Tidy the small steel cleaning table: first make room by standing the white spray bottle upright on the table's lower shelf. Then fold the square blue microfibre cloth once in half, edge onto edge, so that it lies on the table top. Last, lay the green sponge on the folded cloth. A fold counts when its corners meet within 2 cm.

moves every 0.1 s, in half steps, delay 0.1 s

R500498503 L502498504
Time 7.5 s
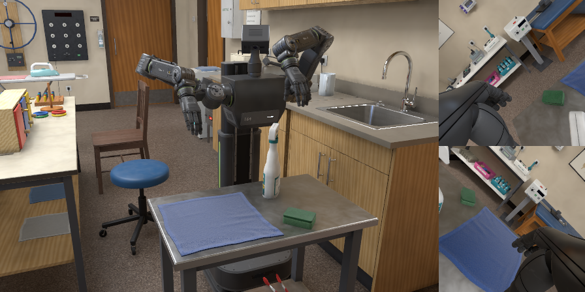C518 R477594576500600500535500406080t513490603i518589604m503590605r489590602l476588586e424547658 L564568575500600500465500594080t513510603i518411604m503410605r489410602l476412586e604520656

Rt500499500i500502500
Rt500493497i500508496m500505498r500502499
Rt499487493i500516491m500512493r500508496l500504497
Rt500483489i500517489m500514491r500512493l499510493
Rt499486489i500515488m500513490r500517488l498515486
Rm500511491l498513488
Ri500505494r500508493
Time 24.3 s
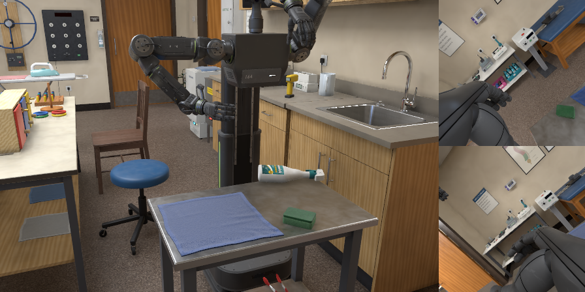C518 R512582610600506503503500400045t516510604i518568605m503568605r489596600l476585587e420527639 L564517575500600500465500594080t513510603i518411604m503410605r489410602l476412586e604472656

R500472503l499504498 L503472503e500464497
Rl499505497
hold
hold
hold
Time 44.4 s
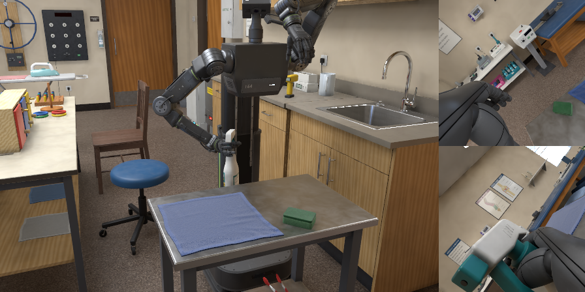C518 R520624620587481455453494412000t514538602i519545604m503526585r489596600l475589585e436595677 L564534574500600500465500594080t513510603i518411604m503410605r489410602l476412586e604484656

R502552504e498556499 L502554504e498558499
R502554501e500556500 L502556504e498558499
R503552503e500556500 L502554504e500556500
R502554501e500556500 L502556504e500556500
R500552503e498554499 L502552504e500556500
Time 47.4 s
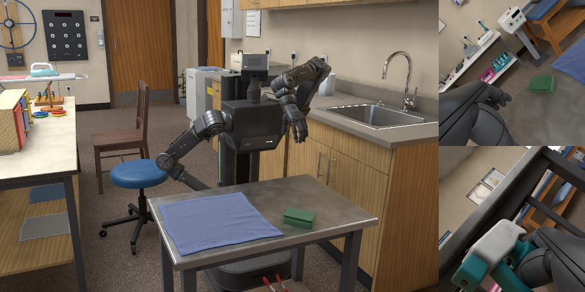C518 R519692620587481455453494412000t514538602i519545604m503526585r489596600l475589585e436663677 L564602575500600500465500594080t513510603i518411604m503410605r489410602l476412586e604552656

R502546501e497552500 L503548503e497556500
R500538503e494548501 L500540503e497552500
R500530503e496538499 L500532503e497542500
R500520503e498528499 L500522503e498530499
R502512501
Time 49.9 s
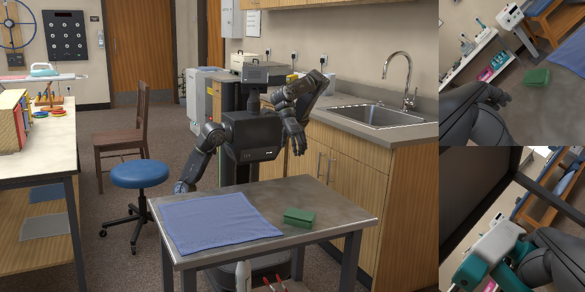C518 R532720577586480452450494413000t514538602i519545604m503525585r489596600l475589585e457693658 L564613575500600500465500594080t513510603i518411604m503410605r489410602l476412586e604565656

R516524451
R507528475
R503520493
R501510498
hold
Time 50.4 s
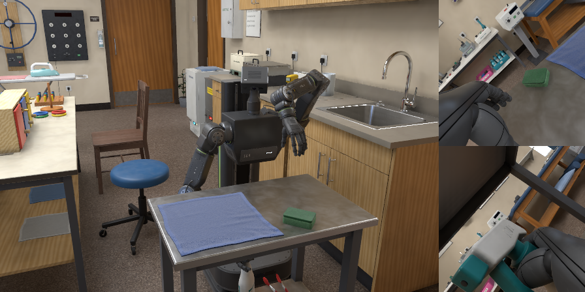C518 R535725569585480452450494414000t514538602i519545604m503525585r489596600l475589585e465696650 L564613575500600500465500594080t513510603i518411604m503410605r489410602l476412586e604565656

hold
hold
hold
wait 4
R502498501499500502500
R502500501
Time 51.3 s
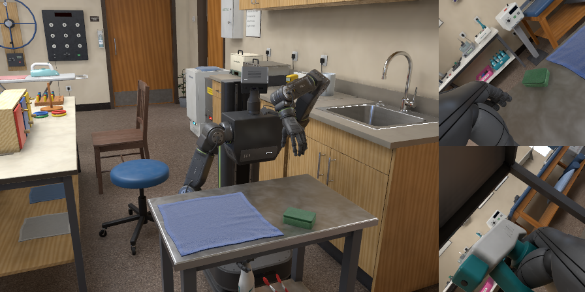C518 R535726569585481452450495414000t514538602i519545604m503525585r489596600l475589585e465696650 L564613575500600500465500594080t513510603i518411604m503410605r489410602l476412586e604565656

R502504501
R502506501
R502508501
R502508501
R502508501
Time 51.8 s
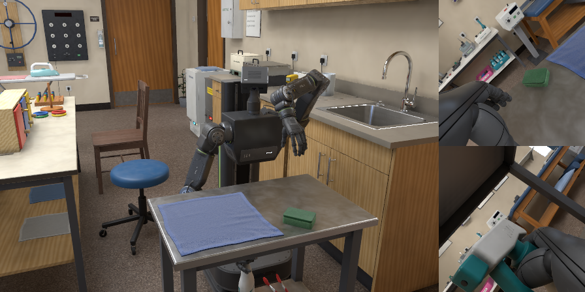C518 R535727569585480452450494414000t514538602i519545604m503525585r489596600l475589585e466696650 L564613575500600500465500594080t513510603i518411604m503410605r489410602l476412586e604565656

R500508500
R500510500
R500494503
Rl500503498
Rl500505496
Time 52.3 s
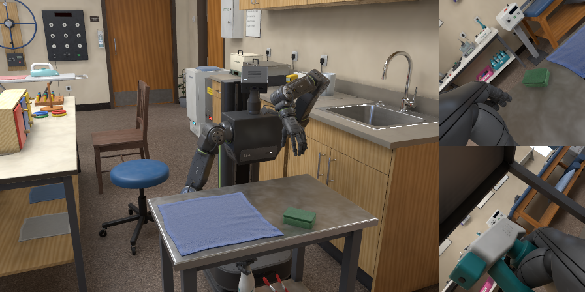C518 R535728568586481452450494414000t515539602i519545604m503525585r489596600l475589585e467696649 L564613575500600500465500594080t513510603i518411604m503410605r489410602l476412586e604565656

Rt501510495i499492496l501505496
Rl500504496
hold
R504496495t502510496i499493497l497503497
R509500486
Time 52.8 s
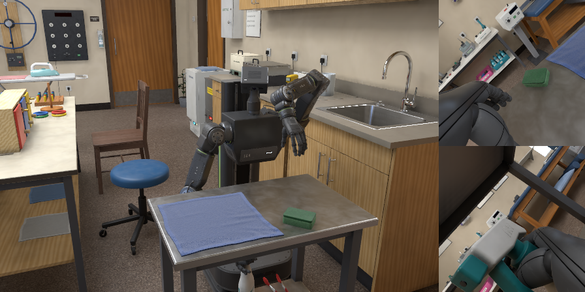C518 R535728569585481452450494414000t514539601i519545604m503525585r489596600l476593582e467696650 L564613575500600500465500594080t513510603i518411604m503410605r489410602l476412586e604565656

R513504477l498501500
R515506471l499500500
R513506474l501499500
R510504485
R505502494l501500500
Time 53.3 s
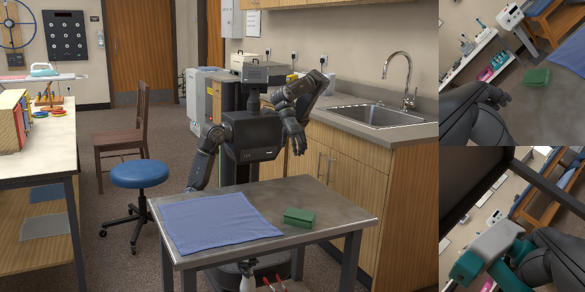C518 R537729564586481452450494414000t514539602i520545604m503525584r489596600l474594582e470696646 L564613575500600500465500594080t513510603i518411604m503410605r489410602l476412586e604565656

Ri498492496
hold
hold
Rt498486502i501507500m501510510
Rt500481501i500507500
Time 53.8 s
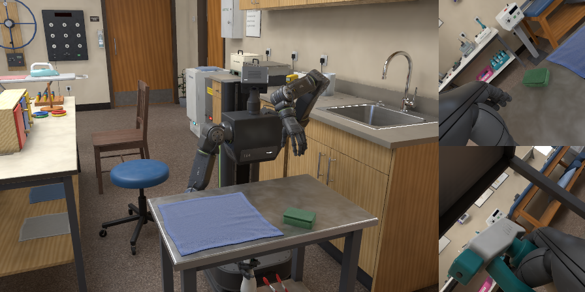C518 R537729563586482452450494413000t514539602i520545604m503525584r489596600l475594582e471697645 L564613575500600500465500594080t513510603i518411604m503410605r489410602l476412586e604565656

Rt501480501i500507500m500510510
Rt500478500i499507499m499512509
R500500503t500481500i501508500m500512508
Rt497485500i502510501m500512507
Rt495489499i503511501m500512504
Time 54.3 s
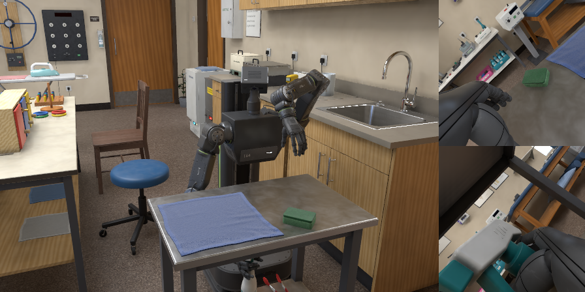C518 R537729563586481452450494414024t515512603i520556603m504542600r489596600l475594582e471697645 L564613575500600500465500594080t513510603i518411604m503410605r489410602l476412586e604565656

Rt494494499i502511500m500511503
Rt495496499i502509500m500511502
Rt496497499m500511501
Rt498496499m500511501
Rt499495499m499511500
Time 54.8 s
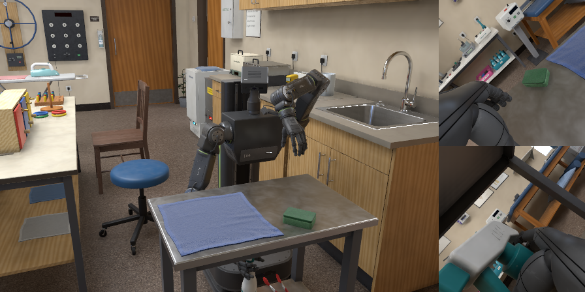C518 R537730563586481452450494414051t508502602i523571604m504560605r489596600l475594582e471697645 L564613575500600500465500594080t513510603i518411604m503410605r489410602l476412586e604565656

Rt500495499m499510500
Rt501495499
R496502499t502495499m500503500
R489510494t502495499
R482518488t502495498
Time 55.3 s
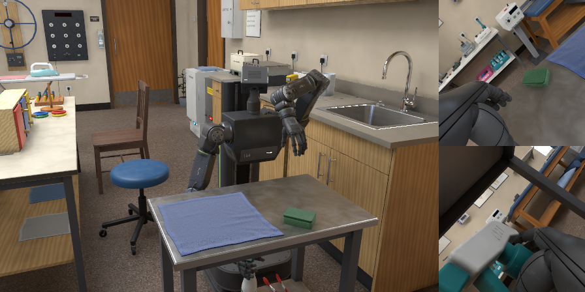C518 R537730563586481452450494414064t508496601i523572604m503573605r489596600l475594582e471697645 L564613575500600500465500594080t513510603i518411604m503410605r489410602l476412586e604565656

R478524482t501495498
R480520484t499497498
Rt498499499
R494504495t497500499
Ri498501501
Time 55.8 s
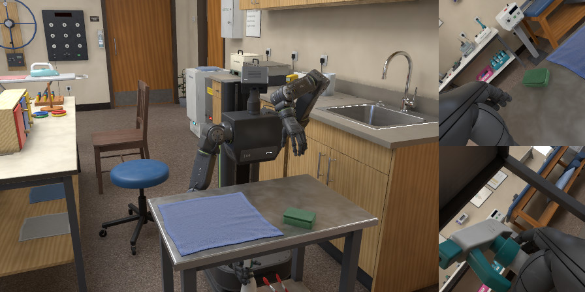C518 R533734560586481452450494414069t508490598i523572604m503573605r489596600l475594582e473696642 L564613575500600500465500594080t513510603i518411604m503410605r489410602l476412586e604565656

Rt500500499i496501501
Ri496501501
Rt501500500i497500501
hold
Rt499500500i499500500
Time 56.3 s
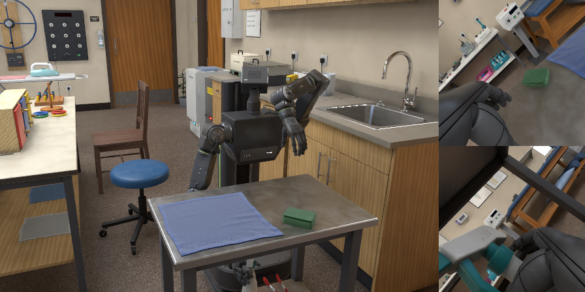C518 R533734560586481452450494414070t507491598i519573605m503573605r489596600l475594582e473696642 L564613575500600500465500594080t513510603i518411604m503410605r489410602l476412586e604565656

Rt496501500i499500500
Rt498501500
hold
Rt501500500
hold
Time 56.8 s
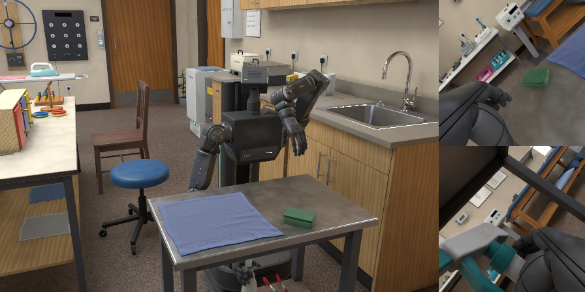C518 R533734560586481452450494414069t505491598i518573605m503573605r489596600l475594582e473696642 L564613575500600500465500594080t513510603i518411604m503410605r489410602l476412586e604565656

hold
hold
hold
hold
hold
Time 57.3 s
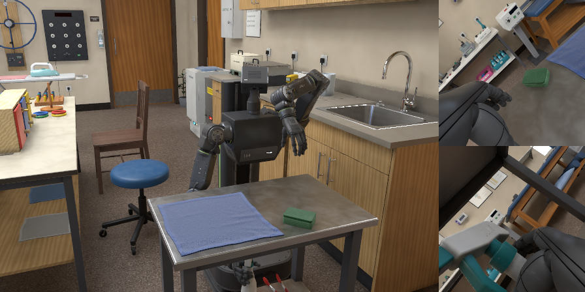C518 R533734560586481452450494414069t506491598i518573605m503573605r489596600l475594582e473696642 L564613575500600500465500594080t513510603i518411604m503410605r489410602l476412586e604565656

hold
hold
hold
hold
hold
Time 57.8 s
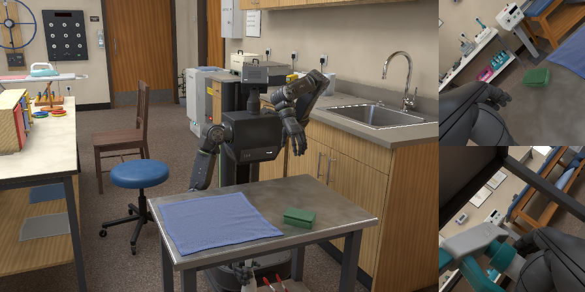C518 R533734560586481452450494414069t506491598i518573605m503573605r489596600l475594582e473696642 L564613575500600500465500594080t513510603i518411604m503410605r489410602l476412586e604565656

hold
hold
hold
hold
R486504511
